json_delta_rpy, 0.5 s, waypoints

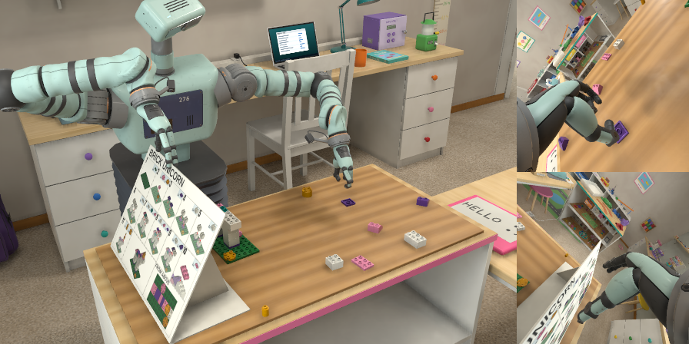R 515 -152 332, 3 0 -100, 100 0 3, 81, tips 13 -10 103, 18 89 104, 3 89 105. L 461 378 80, 2 -1 -100, -99 15 -2, 23, tips 14 -15 90, 14 -64 91, 5 -36 62. Base. Camera 1528 -441 797, -80 41 -45, 47 88 -4

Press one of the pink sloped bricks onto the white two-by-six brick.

{"right": {"position": {"x": -0.1, "y": 0.1, "z": 0.0}, "thumb": {"thumb_x": -0.1, "thumb_y": 0.0, "thumb_z": 0.0}}, "left": {"position": {"x": 4.1, "y": 29.1, "z": -15.5}, "rotation": {"roll": 0.1, "pitch": 0.0, "yaw": 4.2}, "grip": 0.29, "thumb": {"thumb_x": 0.3, "thumb_y": 0.5, "thumb_z": -0.1}, "index": {"index_x": 0.0, "index_y": -0.8, "index_z": -0.2}, "middle": {"middle_x": -0.1, "middle_y": 0.0, "middle_z": 0.4}}}
